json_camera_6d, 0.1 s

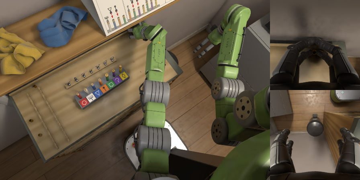R 401 -237 953, -8 27 96, -82 53 -22, 126, tips 18 -74 147, 18 74 147, -18 74 147, -18 -74 147. L -14 -347 988, -45 -38 81, 82 -52 22, 0, tips 19 5 146, 18 -7 146, -18 -13 147, -18 11 146. Base. Camera 894, 8 -27 -96
{"right": {"position": [0.401, -0.237, 0.953], "rotation": [0.562, 0.807, -0.181, -0.823, 0.525, -0.216], "gripper": 0.126, "thumb": [0.018, -0.074, 0.147], "index": [0.018, 0.074, 0.147], "middle": [-0.018, 0.074, 0.147], "ring": [-0.018, -0.074, 0.147]}, "left": {"position": [-0.014, -0.347, 0.988], "rotation": [-0.340, -0.763, -0.550, 0.824, -0.523, 0.217], "gripper": 0.000, "thumb": [0.019, 0.005, 0.146], "index": [0.018, -0.007, 0.146], "middle": [-0.018, -0.013, 0.147], "ring": [-0.018, 0.011, 0.146]}, "base": [0.000, 0.000, 0.000]}

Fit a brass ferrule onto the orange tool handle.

{"right": {"position": [0.401, -0.237, 0.953], "rotation": [0.562, 0.807, -0.181, -0.823, 0.525, -0.215], "gripper": 0.126, "thumb": [0.018, -0.074, 0.147], "index": [0.018, 0.074, 0.147], "middle": [-0.018, 0.074, 0.147], "ring": [-0.018, -0.074, 0.147]}, "left": {"position": [-0.014, -0.347, 0.988], "rotation": [-0.340, -0.763, -0.550, 0.824, -0.523, 0.217], "gripper": 0.000, "thumb": [0.019, -0.003, 0.142], "index": [0.018, 0.004, 0.140], "middle": [-0.018, 0.001, 0.141], "ring": [-0.018, -0.003, 0.140]}, "base": [0.000, 0.000, 0.000]}
